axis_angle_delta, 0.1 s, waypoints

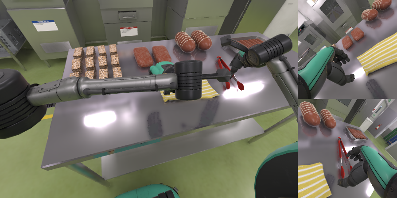R 466 -484 104, 20 -9 -98, 65 -73 20, 77, tips 15 1 124, 21 92 126, 4 92 125, -13 93 122, -27 93 108. L 444 -176 109, 27 -2 -96, -96 8 -27, 42, tips 15 -18 124, 21 -75 126, 4 -75 126, -13 -75 121, -27 -78 110. Camera 141 -23 426, 61 -20 -77, -27 -96 4

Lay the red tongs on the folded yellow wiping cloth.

right position: 1.7 -2.0 0.8; rotation: 0.14 0.13 -0.98 13.8; gripper: 7.6; thumb: 0.0 -0.1 0.0; index: 0.0 0.0 0.0; middle: 0.0 0.0 0.1; ring: 0.0 0.0 0.0; little: 0.0 0.1 0.0
left position: 0.5 1.9 1.9; rotation: 0.28 0.93 0.22 0.4; gripper: 4.1; thumb: 0.0 0.1 0.0; middle: 0.0 0.0 0.0; little: 0.0 0.0 0.0
